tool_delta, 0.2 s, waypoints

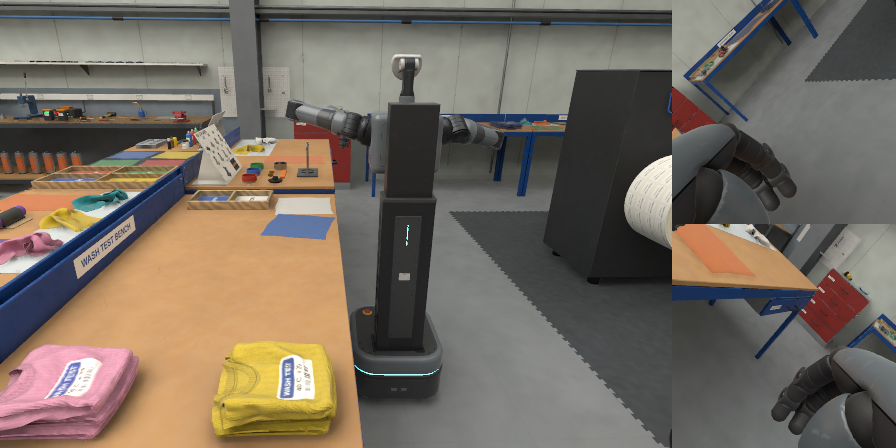R 401 401 2281, -5 99 13, -34 -14 93, 36, tips 17 21 124, 26 73 125, 6 73 124, -15 73 121. L 49 395 2354, 3 100 8, -42 8 -90, 36, tips 17 -20 124, 26 -73 125, 6 -73 125, -15 -74 121. Base. Camera 606, 0 35 94, 100 -1 0

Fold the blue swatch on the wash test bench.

R500500500500500500501t500500500i500500500m500500500r500499500 L500500500t500499500i500500500m500500500r500501500 B502500511
